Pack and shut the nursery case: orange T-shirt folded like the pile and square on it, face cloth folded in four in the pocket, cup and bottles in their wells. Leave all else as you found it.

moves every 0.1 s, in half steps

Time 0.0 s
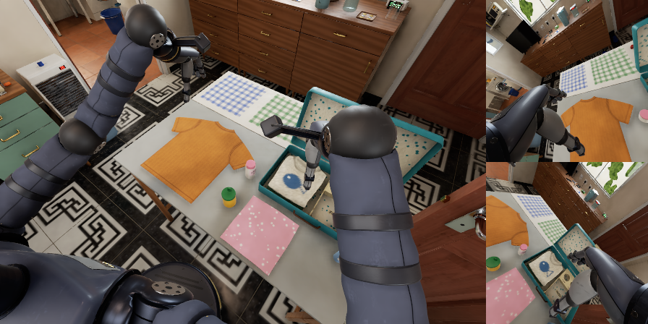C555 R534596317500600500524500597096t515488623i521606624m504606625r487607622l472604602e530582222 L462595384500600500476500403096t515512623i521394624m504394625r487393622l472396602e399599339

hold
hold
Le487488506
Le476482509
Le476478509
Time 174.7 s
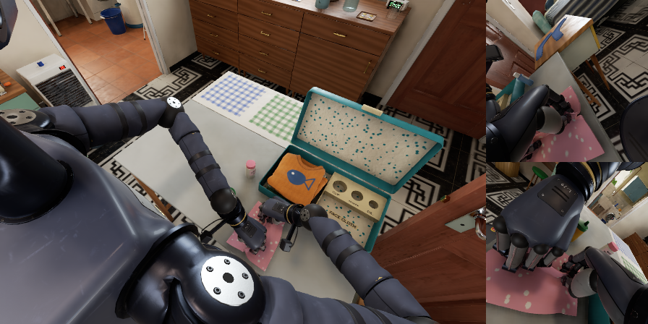C555 R519687318494600505422492562000t516544621i525558625m503559625r487553622l472556610e565605237 L503687295500600500419500559000t512454621i521444626m502443625r487450622l473448610e441611373

R503498499t505529483i496478490 L498496503
R503492502499500497500 L498486503
R502486501498498496500l500499500 L498480503
R498482499 L496478502
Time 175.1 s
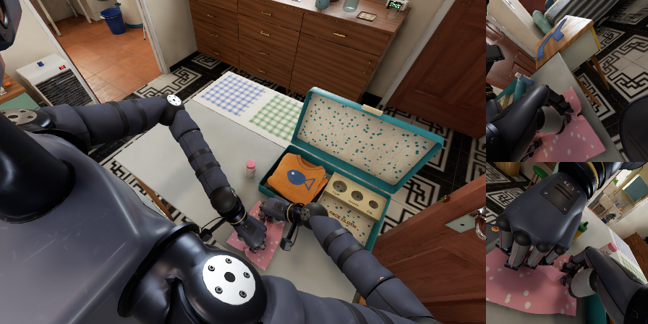C555 R519685318495600504421494561000t515544621i524558626m503559625r487553622l472555610e566604237 L503684296500600500419500559000t512454621i521444626m502443625r487449622l473448610e441609374

R497482501498498496500t505530483 L496476502e505478507
R497480501 L499474502
R497480501 L499476502
R497480501498500499500m502487495r500499500 L499476502
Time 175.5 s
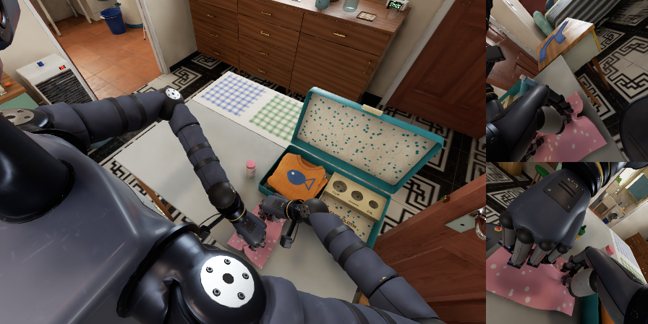C555 R519681318497600503421496561000t516545621i524559626m503559625r487553622l472554610e566602237 L502679296500600500419500559000t512454621i521444626m502443625r487450622l473448610e442605376

R496478502497498498500 L496476502
R497478505i496477490 L494474503
R494476506 L494474506
R493476505499500497500l500499500e505486507 L492474507
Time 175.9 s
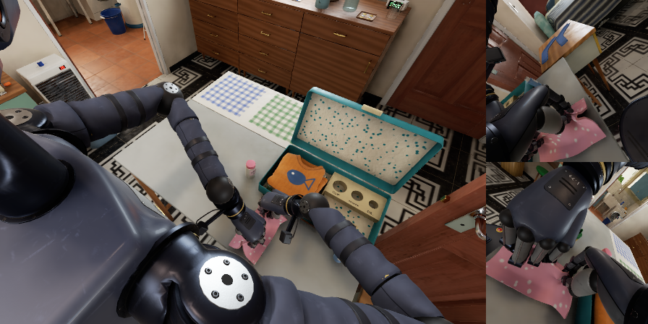C555 R518676319497600501420497560000t513544622i518559626m504559626r487552622l472554610e567601237 L501674297500600500419500559000t512454621i521444626m502443625r487449622l473448610e441602378

R492476507499500497500t507531482i501475489r500499499 L492474507
R488478509 L489474507
R485476510498498499500t507531482 L486474508
R485474510m500486493r500499500 L486472508
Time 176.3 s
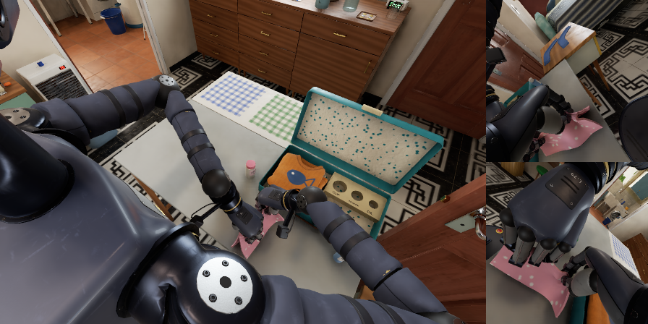C555 R516672320499600501420498560000t515545622i522559626m505559626r487551621l472553610e568599239 L499669299500600500419500559000t512454621i521444626m502443625r487449622l473448610e440598380

R485474510 L486472508
R489480507498500499500 L486478508
R494490503 L493488505
hold
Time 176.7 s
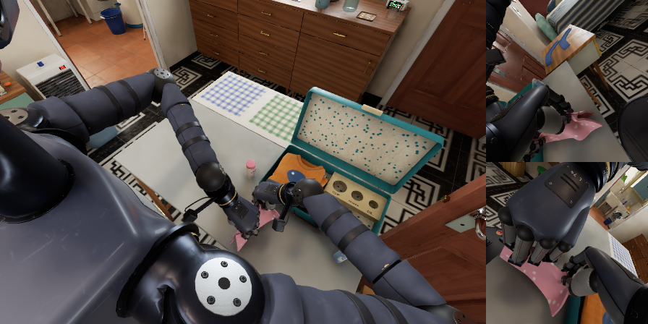C555 R513667322500600500419500559000t515545622i522559626m504559626r487551621l472553610e568598241 L496663300500600500419500559000t512454621i521444626m502443625r487449622l473448610e438595382

R500500500
hold
hold
hold
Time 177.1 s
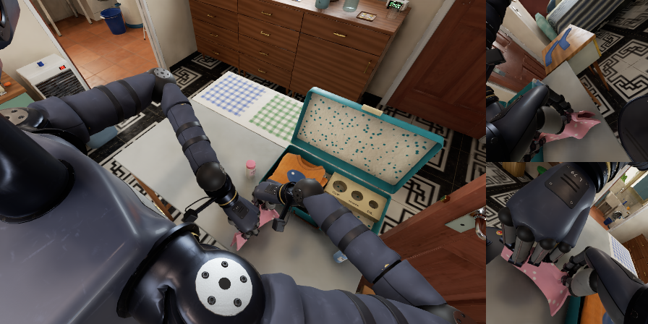C555 R513667322500600500419500559000t515545622i522559626m504559626r487551621l472553610e568598241 L496663300500600500419500559000t512454621i521444626m502443625r487449622l473448610e438594382

L499502502
hold
hold
hold
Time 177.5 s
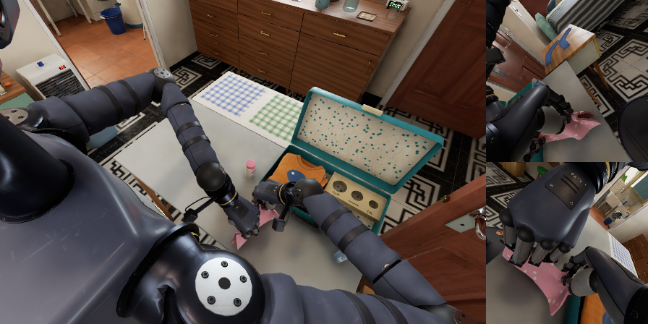C555 R513667322500600500419500559000t515545622i522559626m504559626r487551621l472553610e568598241 L496664301500600500419500559000t512454621i521444626m502443625r487449622l473448610e438595382

hold
hold
hold
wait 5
R526498483497500494500 L525500480496500495500
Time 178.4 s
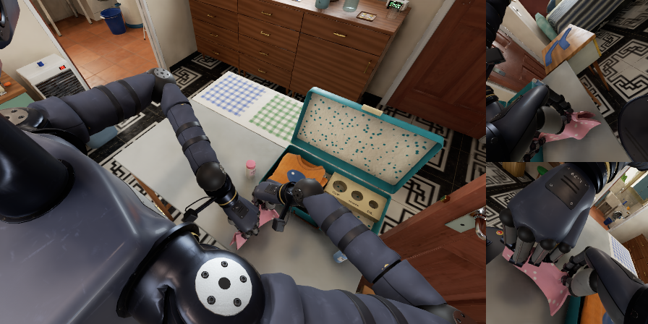C555 R513667322500600500419500559000t515545622i522559626m504559626r487551621l472553610e568598241 L496664301500600500419500559000t512454621i521444626m502443625r487449622l473448610e438595382

R550496466493500489500 L550500462493500489500e528524475
R556496459489500487500 L558498455490500485500e529530470
R550498457489500487500 L555498460490500485500
R545498466490500485500 L548500465489500487500
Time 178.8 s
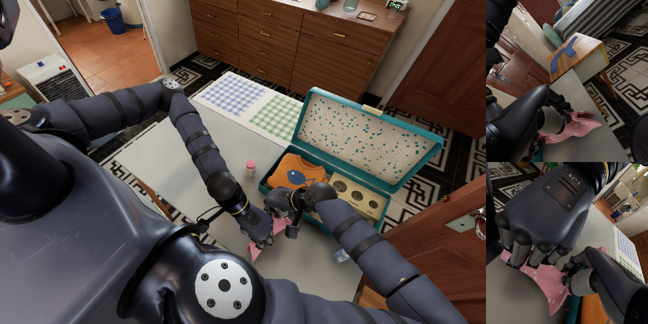C555 R524666313509599493420511559000t515545622i522559626m504559626r487550621l472553610e568593234 L508663292509599494420511559000t512454621i521444626m502443625r487450622l473448610e443600377

R541498473490500485500 L541500468489500487500
R537498475489500487500m500487494 L539500472490500485500
R536500474489500487500 L536502474490500485500e496548479
R532500477489500487500 L530502476490500485500e485560478
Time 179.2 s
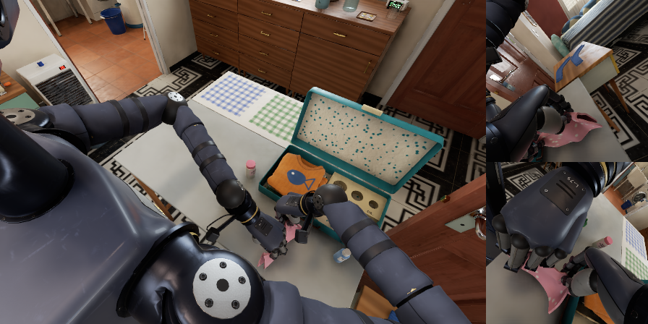C555 R533666307519597486422523558000t515545622i522559626m504558626r487550621l472553610e568591231 L517664286519597486422523558000t512454621i521444626m502443625r487450622l473448610e445608372

R525500480489500487500 L525502480490500485500
R520500486490500485500 L520500486490498485500i498523489
R515502490490500485500 L515498490489498487500
R510502494489500487500 L510500494489500487500
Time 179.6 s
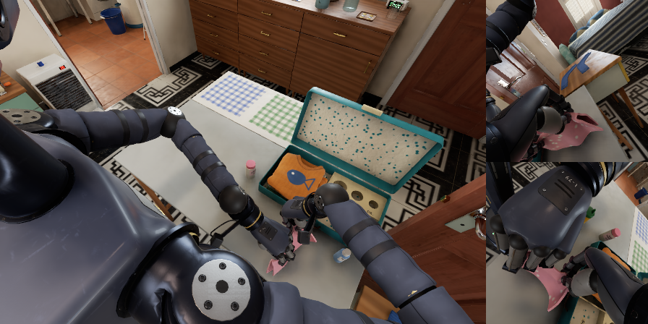C555 R539666304529593479425535556000t515544622i522558626m503558626r487550621l472553610e568590231 L522664282528594479424535555000t512454621i522444626m502443625r487450622l473448610e441618368

R506502497491500488500 L505502499491500488500
R503504499495498493500 L499508502493500492500
R497508501 L494512503
R491514504 L492516507
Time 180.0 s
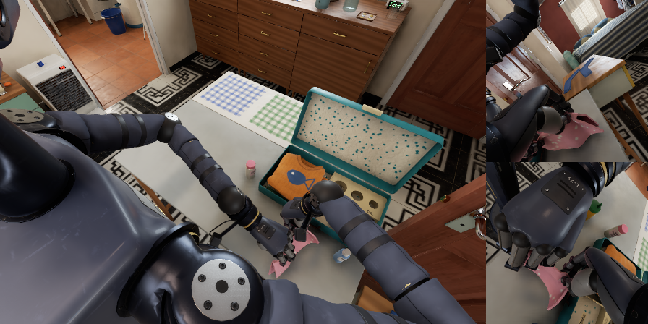C555 R539667303534591475427542553000t515544622i522558626m503558626r487550621l472553610e569591233 L523665282534591475427542553000t512454621i522444626m502443625r487450622l473448610e437623368

R486520508 L489518507
R485522510 L489520507
R488520509 L489520507
R488518509 L486520508
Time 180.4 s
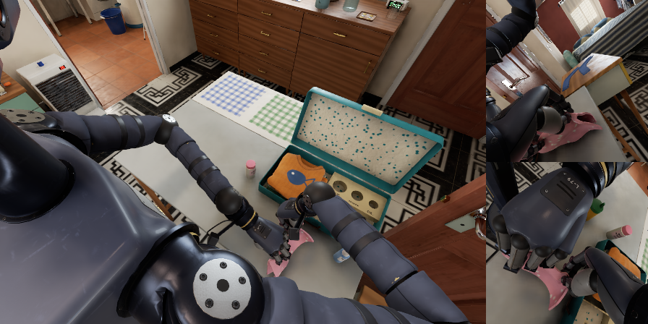C555 R537671305534591475426542553000t515544622i522558626m503558626r487551621l472553610e569594237 L521669283534591475427542553000t512454621i522444626m502443625r487450622l473448610e434625368

R489518507 L484520507
R488516509 L484520507
R484516512e501506522 L485518510
R482516511 L484520512
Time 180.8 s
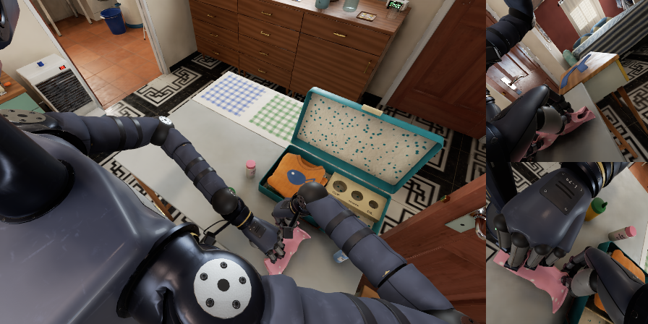C555 R534675307534591475426542553000t515544622i522558626m503558626r487550621l472553610e569596241 L517673285534591475427542553000t512454621i522444626m502443625r487450622l473448610e430627369

R482514511 L482520511
R484514512 L483520513
R484514512 L483516513
R485514510 L485516510
